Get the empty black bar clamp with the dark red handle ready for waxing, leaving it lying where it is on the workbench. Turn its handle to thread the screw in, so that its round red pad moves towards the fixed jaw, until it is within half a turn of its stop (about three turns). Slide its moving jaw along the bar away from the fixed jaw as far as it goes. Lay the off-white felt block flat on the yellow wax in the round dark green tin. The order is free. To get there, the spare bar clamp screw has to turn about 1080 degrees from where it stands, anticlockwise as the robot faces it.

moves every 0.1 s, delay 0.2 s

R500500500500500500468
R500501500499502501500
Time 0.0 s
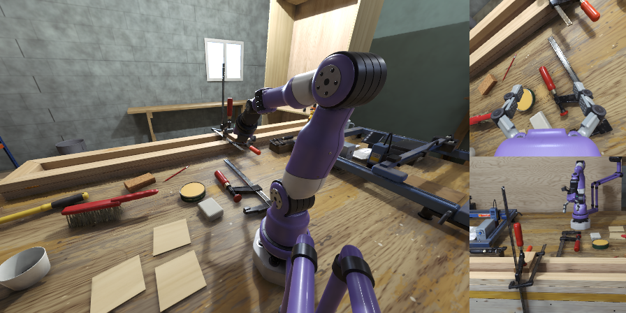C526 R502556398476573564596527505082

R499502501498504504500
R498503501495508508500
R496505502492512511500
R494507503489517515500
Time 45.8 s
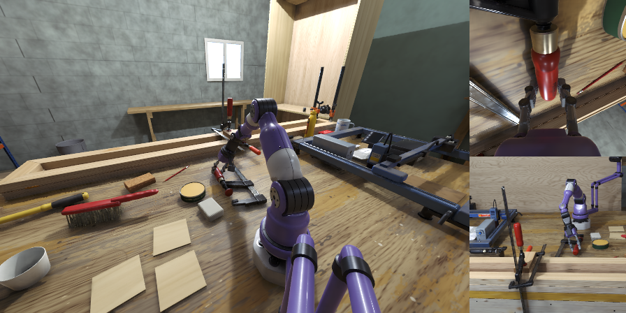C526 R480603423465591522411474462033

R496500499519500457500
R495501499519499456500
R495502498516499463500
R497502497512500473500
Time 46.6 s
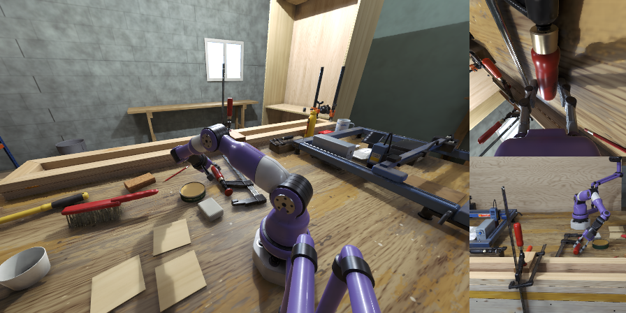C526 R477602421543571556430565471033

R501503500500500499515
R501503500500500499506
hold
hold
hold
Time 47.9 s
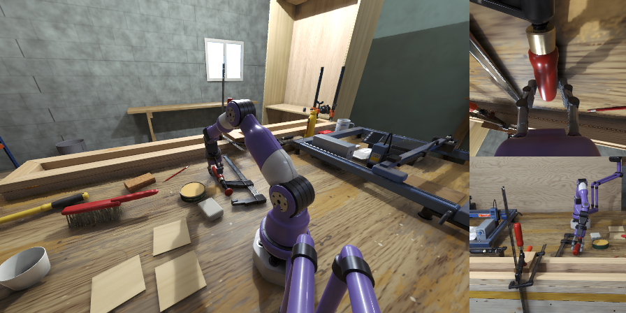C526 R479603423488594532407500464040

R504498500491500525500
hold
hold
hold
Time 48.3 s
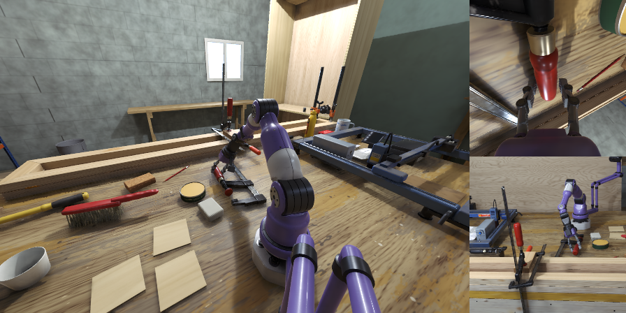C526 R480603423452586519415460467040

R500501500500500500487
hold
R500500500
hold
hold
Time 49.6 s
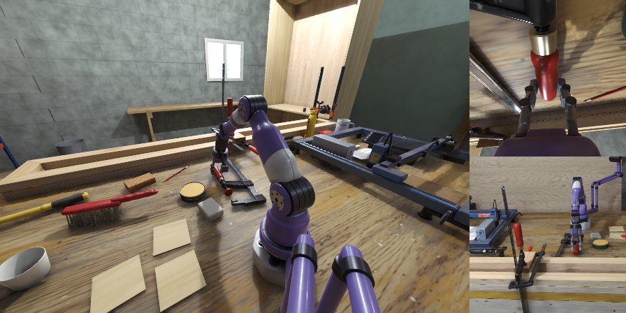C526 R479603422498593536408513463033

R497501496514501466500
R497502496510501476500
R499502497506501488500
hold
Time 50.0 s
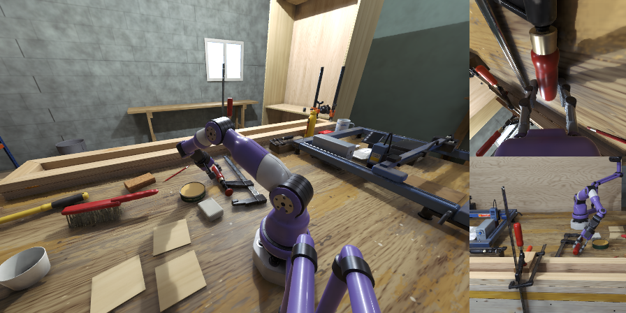C526 R478603421542573553428563471033

R501503499
hold
R501503499500501499515
R501503499500501499506
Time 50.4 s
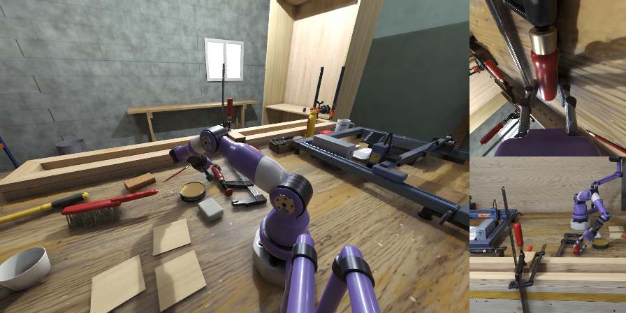C526 R477602421544571555429565472033

hold
hold
hold
hold
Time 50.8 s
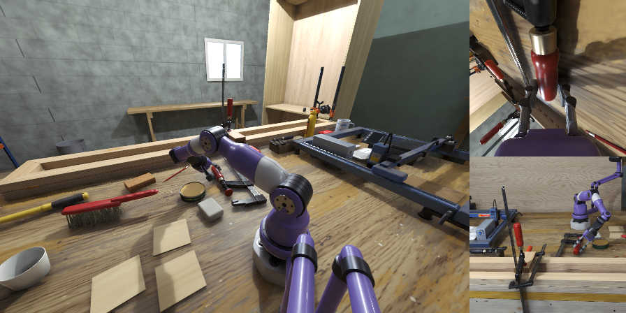C526 R477603421545571555430566473039

R501502500498500504500
R502501504492500519500
R503499506486500534500
R504499504483500542500
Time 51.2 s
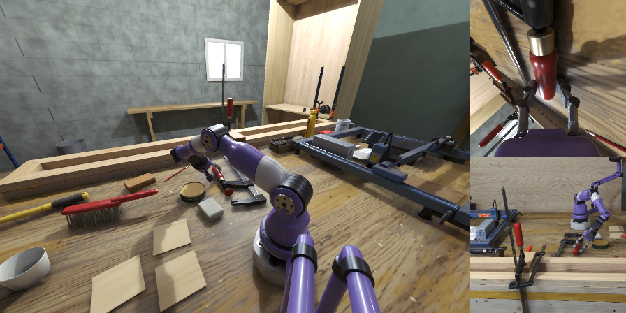C526 R478603422535578551422555470039

R504499501482500544500
R503499500481500545500
R504499500482500545500
R504498500488500532500
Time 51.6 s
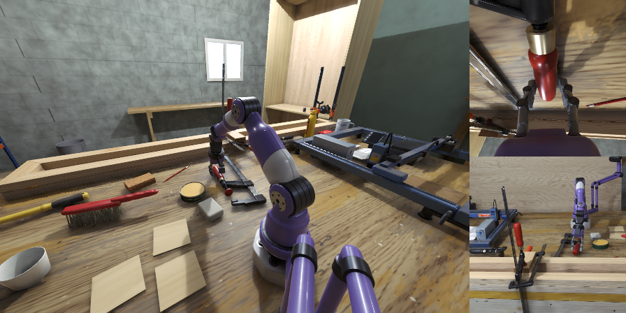C526 R479603423478593528407489464039

R502498501495500513500
hold
R500501500
hold
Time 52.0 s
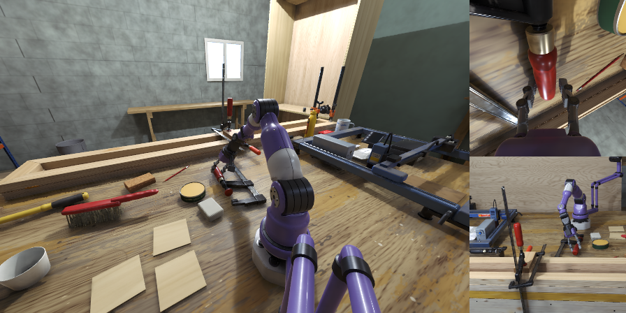C526 R480602423452586518415460467039

hold
R500500500500500500487
hold
hold
hold
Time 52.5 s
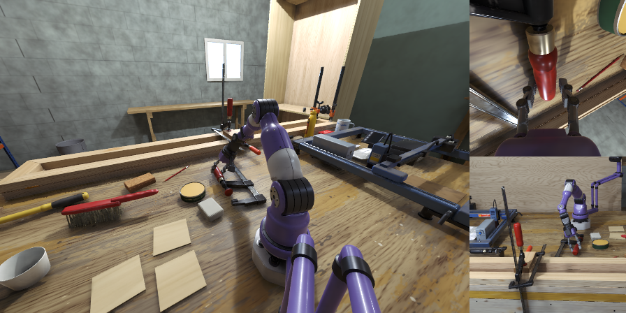C526 R480603423453586518415460467038

hold
hold
R499499500501500497500
R498499499505500488490
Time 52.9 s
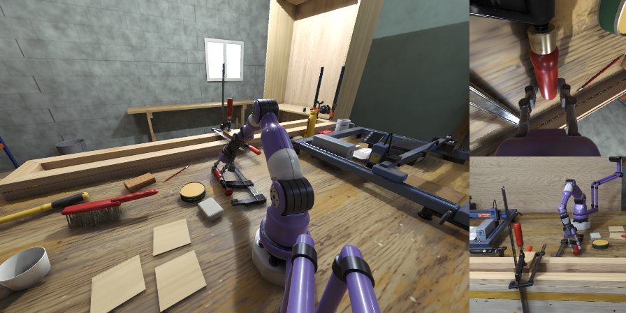C526 R480603423453586518415460467034

R497499498510500476500
R497500498514500465500
R497501497516501458500
R496501497517501456500
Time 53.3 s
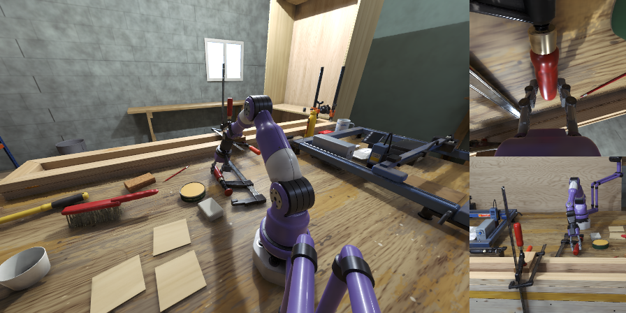C526 R479603422484594531407496463033

R496502496516501459500
R497502496514501467500
R499503496510501477500
R500503497505501489500
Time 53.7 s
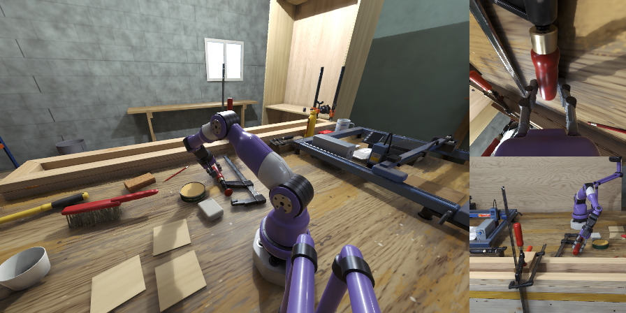C526 R478603421537577552424557469033

hold
hold
R502504498499501499514
R502504498499501499506
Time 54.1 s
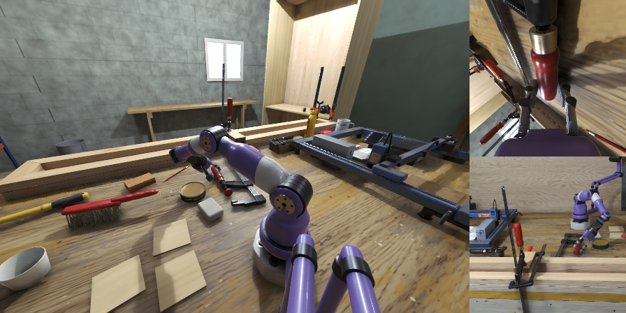C526 R477602421544571555429565472033

hold
hold
hold
hold
hold
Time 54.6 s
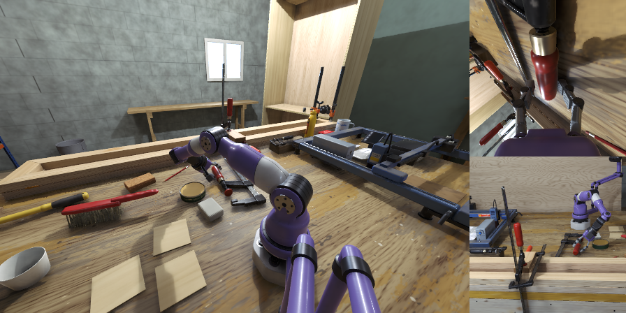C526 R477603421544571555430565472046

hold
R502502502498500505500
R502501504492500520500
R503501506487500534500
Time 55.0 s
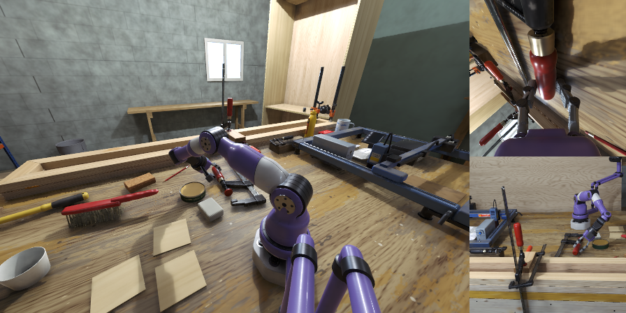C526 R477603421544572554429565472039

R503500503484500540500
R503499501482500543500
R503499500482500545500
R504500500482500545500
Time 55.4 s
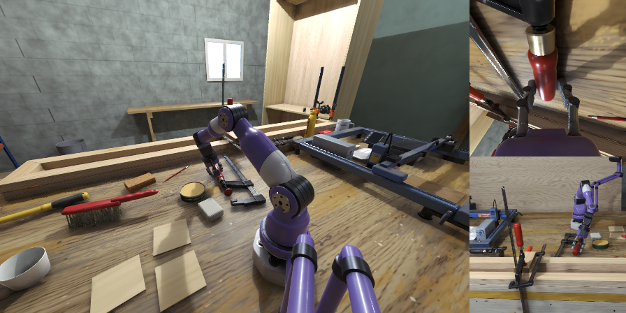C526 R478603423501593538408516464040

R504499501488500531500
R502499501496500512500
R500500500499499502500
hold
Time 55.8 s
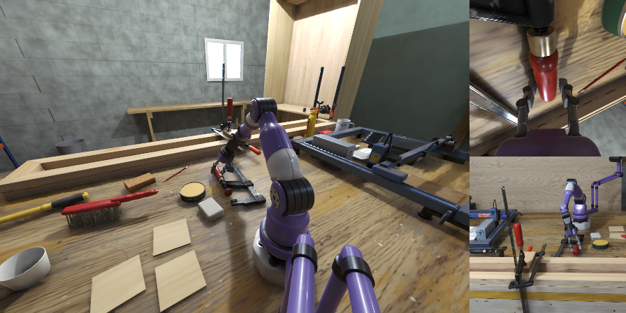C526 R480603423453586519414460467039

R501501501500500500500
R501500501500500500487
R500500500
hold
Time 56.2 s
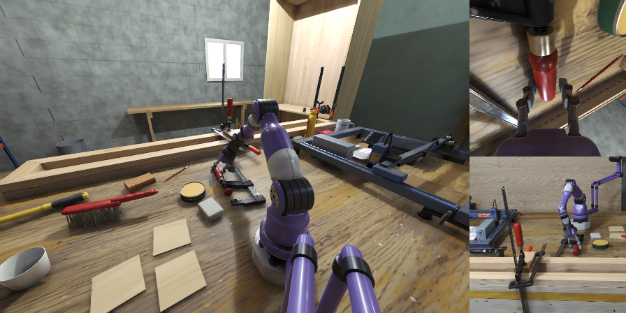C526 R480603423452586518415460467039

hold
hold
R499499500503500492500
R498499499508500482500
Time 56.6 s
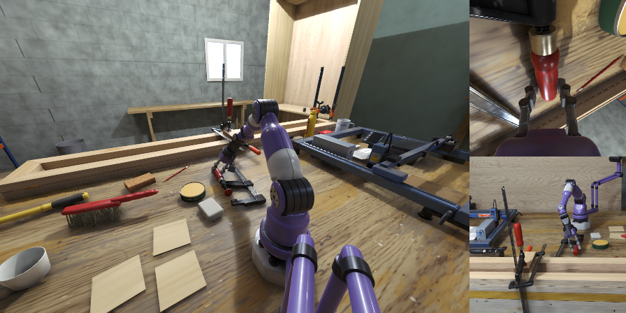C526 R480603423452586518415460466033

R497499498512500470490
R497500497515501460500
R497501497517501457500
R496501496518500457500
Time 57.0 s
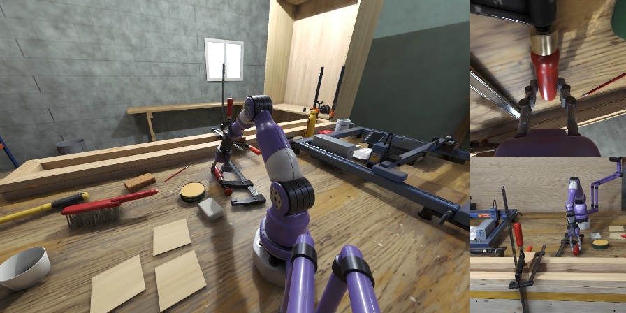C526 R479603422484594530407496463033

R496502496515500463500
R497503497512501472500
R498503498507501483500
R500504499
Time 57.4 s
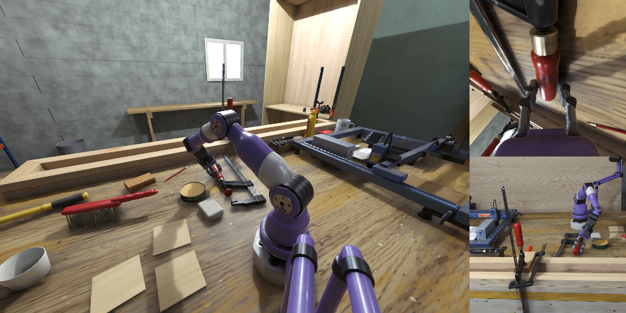C526 R478603421537577552424557469033

hold
hold
R501505499
hold
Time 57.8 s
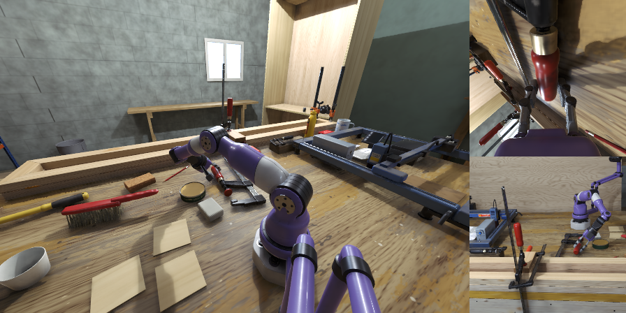C526 R477602421544571555430565472033

hold
R501505499500501499514
R501505499500501499506
R501505499500501500500
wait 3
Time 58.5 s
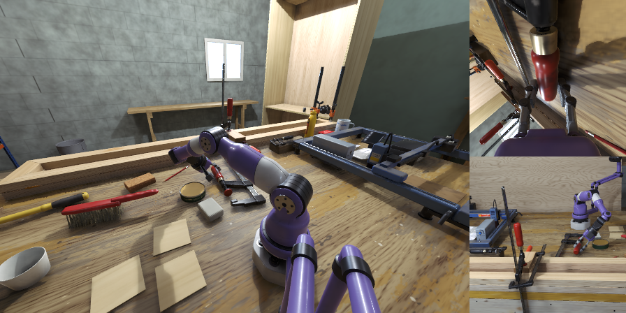C526 R477603421544571555430566472035

R502502501498500505500
R503502504492500520500
R504501506486500533500
R504500503483500540500
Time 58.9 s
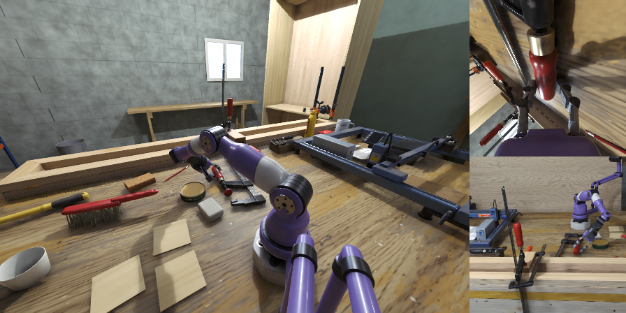C526 R477603421539575553425560471039

R504499501482500543500
R504499500482500545500
R504499501482500545500
R504498501488500532500
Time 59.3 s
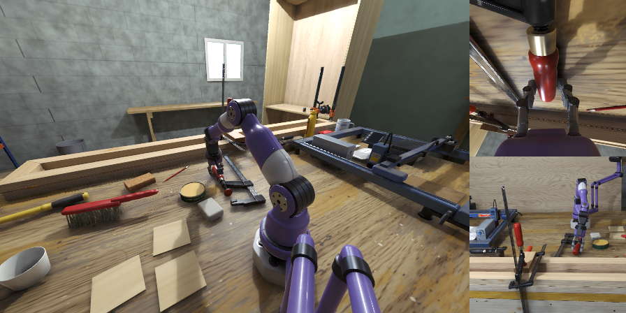C526 R479604422486594531407498463039

R503498501495500514500
hold
R500501500
R500501500500500499487
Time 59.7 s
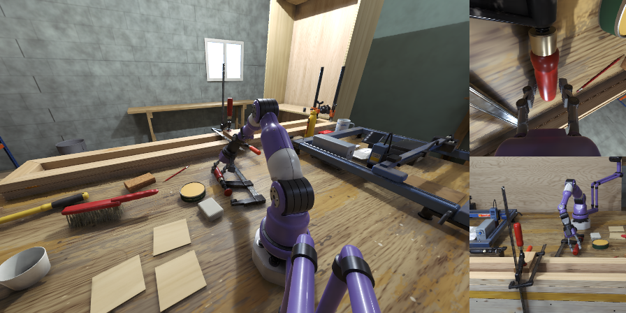C526 R480603423452586518415459466039

hold
R500500500500500500500
hold
hold
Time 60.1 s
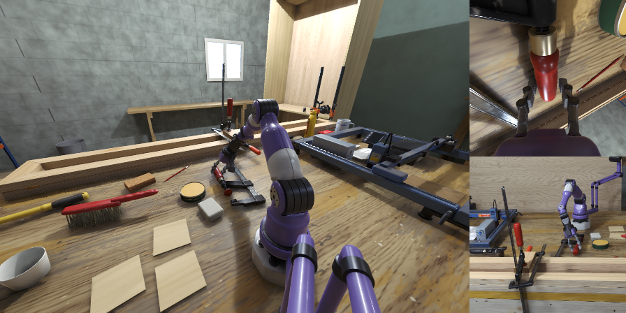C526 R480603423452586518415460466039

hold
hold
R499499500503500492500
R498498499507500482490
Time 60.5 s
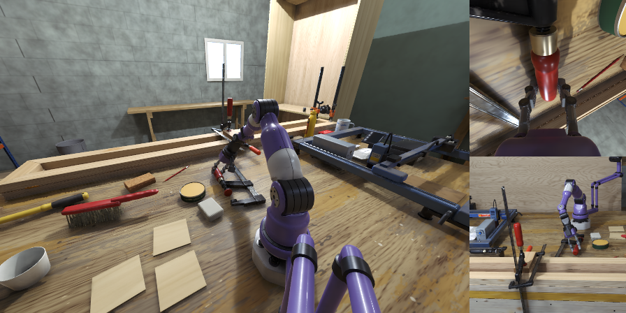C526 R480603423452586518415460467033

R497499498512500470500
R497499497516500460500
R497500497517500457500
R496500497517500457500
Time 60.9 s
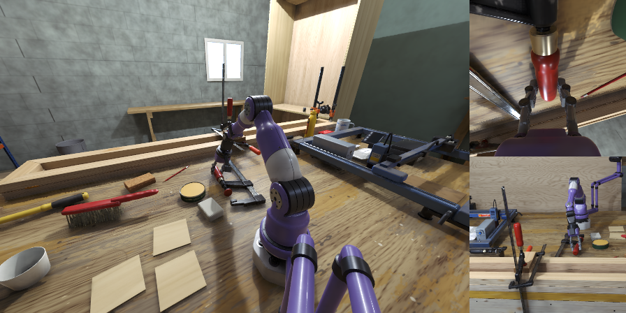C526 R479603422484594530407496463033

R496500497515500463500
R497501497512500472500
R498501498508501483500
hold
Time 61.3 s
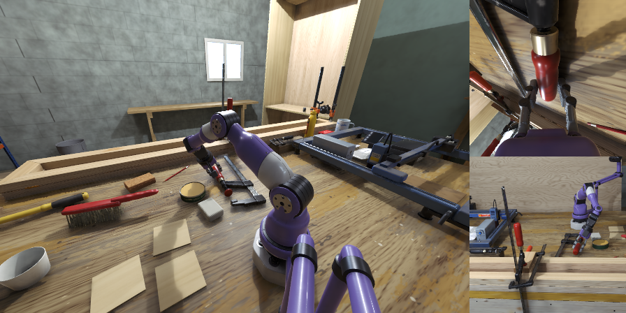C526 R478603421537578551424557469033

hold
R501503500500501500514
R501503500500501500506
hold
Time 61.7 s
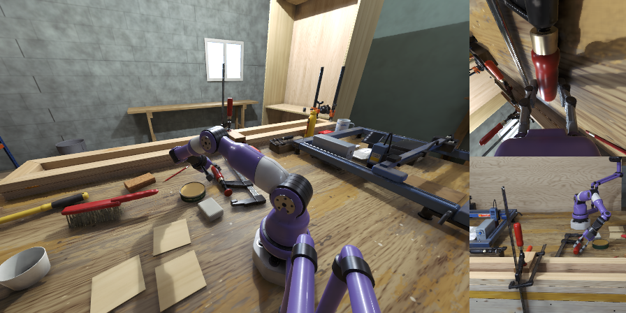C526 R477602421544571554430565472033

hold
hold
R502502503496500511500
R503501506489500528500
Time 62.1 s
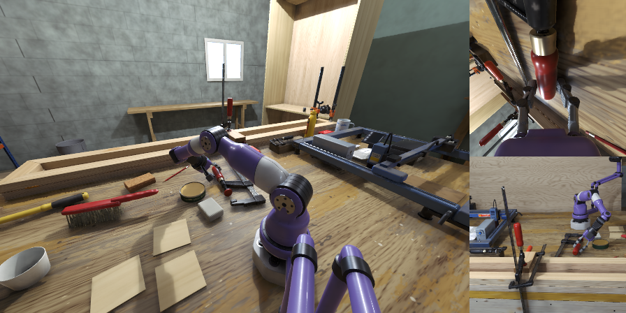C526 R477603421545571554429565472039

R504499505485500538500
R503499501483500543500
R503499500482500545500
R503499500481500546500
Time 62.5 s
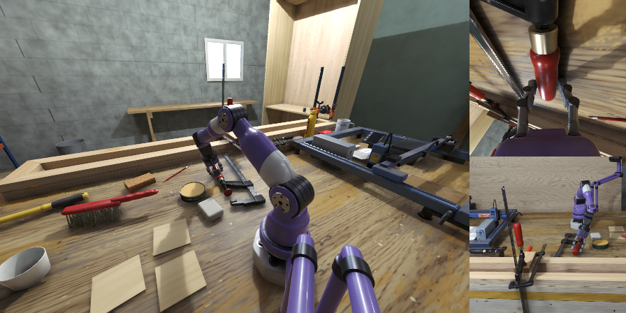C526 R479603423502593538408517464039

R503499500484500540500
R503498500492500522500
R501499501497500507500
hold
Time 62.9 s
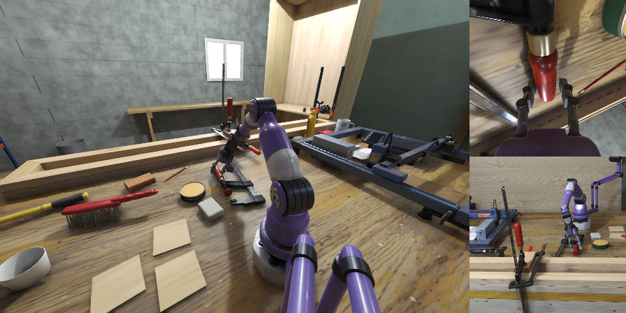C526 R480603422453586519414461467039

hold
R500500500500500500487
hold
hold
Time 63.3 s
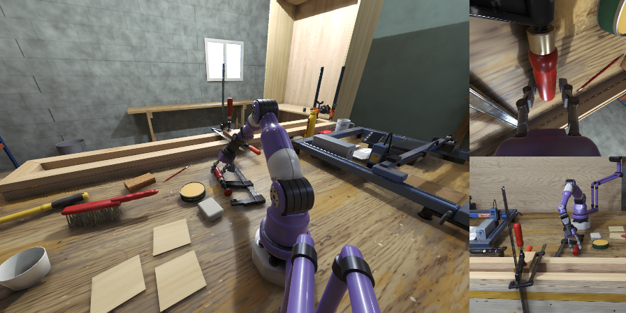C526 R480603423453586518415460467039

hold
hold
hold
R499499500502500497500
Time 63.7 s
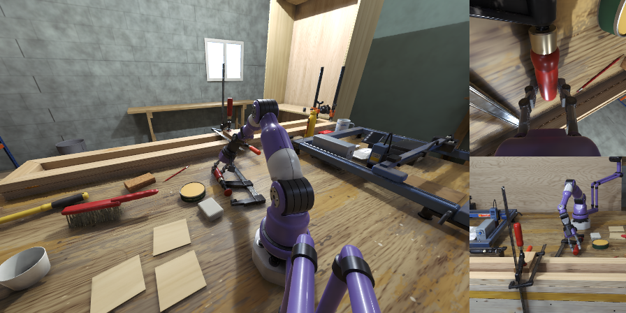C526 R480603423453586518415460467034

R499499499506500488500
R498499499510500476490
R497500498514500465500
R496500497516500458500
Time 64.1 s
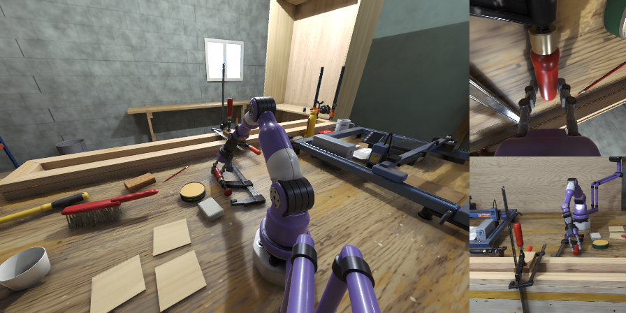C526 R480603422470592525409480464033

R496501496517500456500
R497501496516500459500
R498502496513500467500
R498502497510500477500
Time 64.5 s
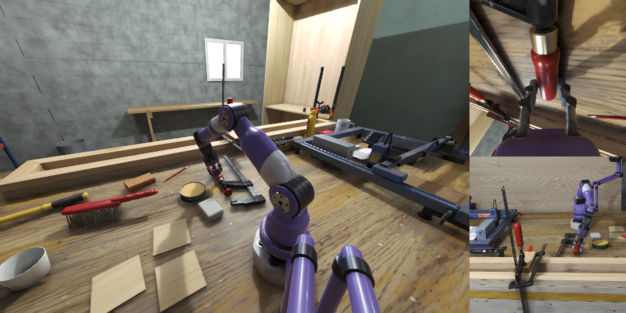C526 R478603421528583548418547467033

R499503498505501489500
R501504499501501497500
hold
hold
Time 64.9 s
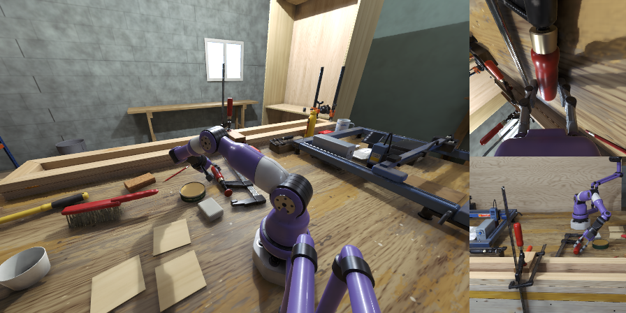C526 R477602421544571555429565472033

R501504499500500499515
R501504499500500499506
hold
hold
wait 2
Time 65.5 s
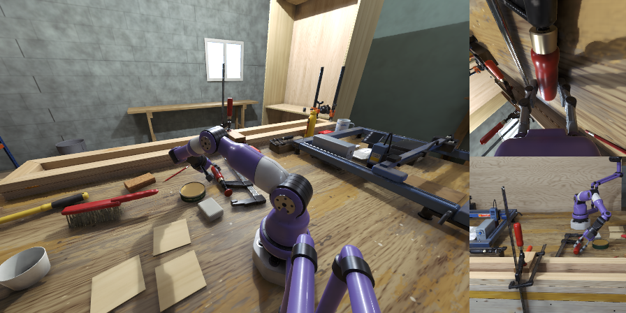C526 R477603421544571555430566472039

R501501499
R500498497
R499494495
R497487494499500501500
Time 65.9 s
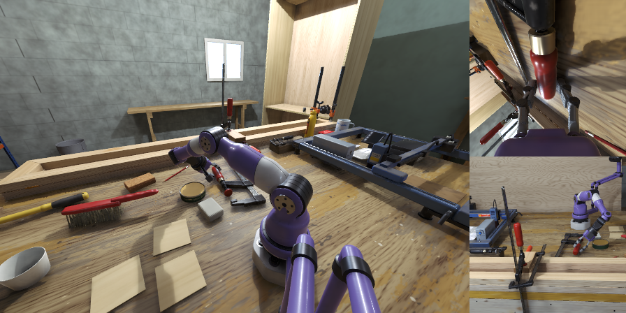C526 R477603420545571555430566472039

R500482494499501503500
R509480497498501506500
R520482502496501510500
R532488507494501514500
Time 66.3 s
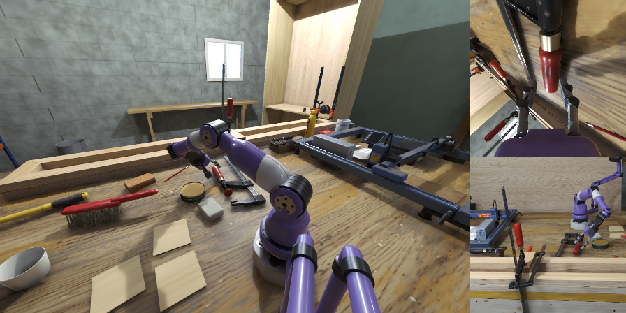C526 R478595418542574553427562472039

R539495510493501516500
R539501511494501516500
R533505509495501513500
R523505506496500509500
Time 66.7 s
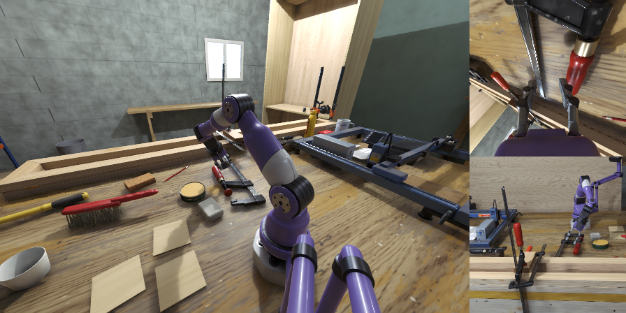C526 R494593422524586546414541468039

R513503504498500506500
R506501501
R502500500
hold
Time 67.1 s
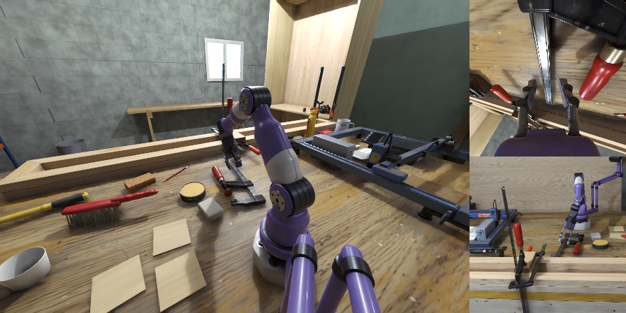C526 R500594423515589542411531467039

hold
R499502502500500500479
R498505505
R497508507
R497509509500499500500
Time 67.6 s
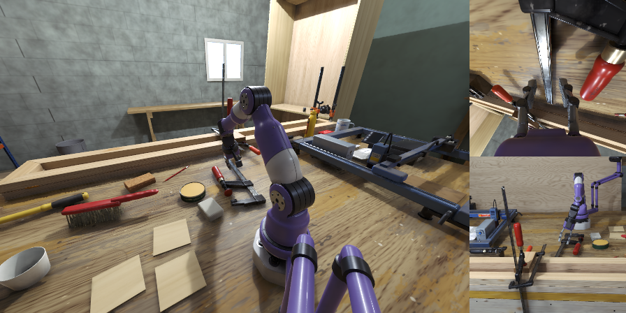C526 R500595424515589542411531467039

R497509510
R496509510500499500500
R497511509
R498512506500499500500
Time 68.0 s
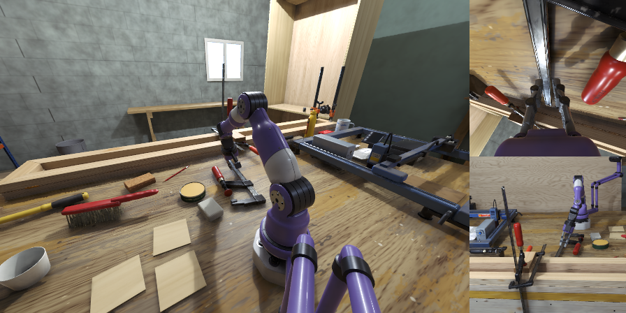C526 R499599428515589542411531466019

R499512503
R499512501
R499512500
R499514499
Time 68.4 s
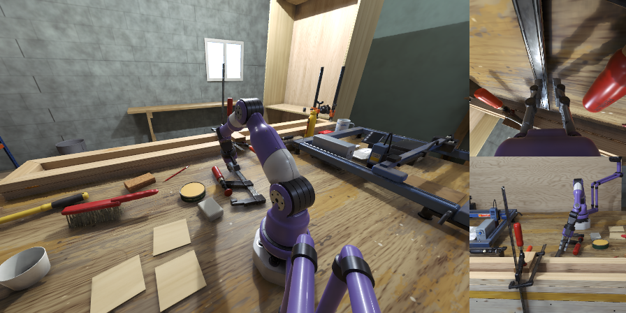C526 R498603431515589542411531466019

R500514497499499501500
R501514494
R503514490
R506514485
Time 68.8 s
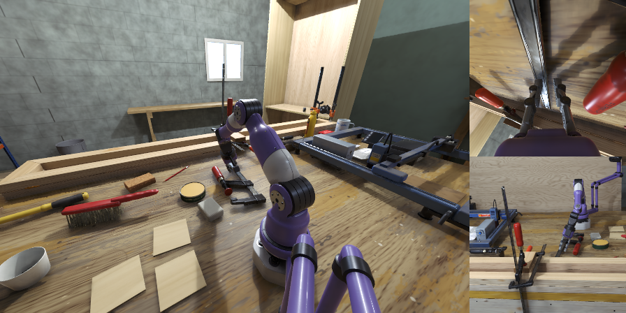C526 R498604431516588545412533466020

R508514482
R509514481
R509514480
R508514480
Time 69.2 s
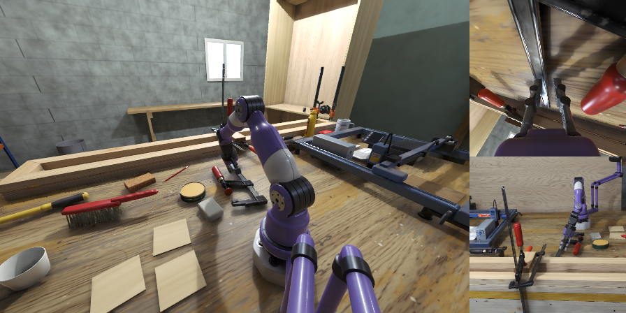C526 R499603427515587546412533466020

R508513481
R508513480
R509514480
R509514480
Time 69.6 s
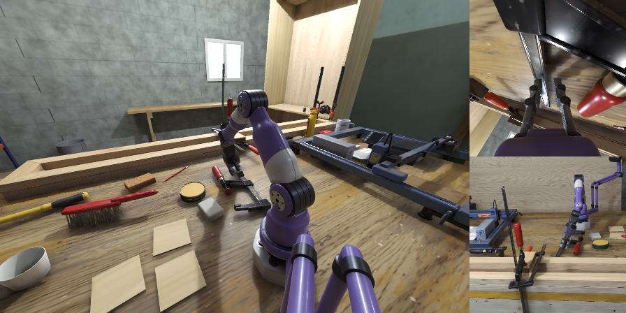C526 R502603421515587546412533466020

R509514480
R508515481
R508515481
R507515481
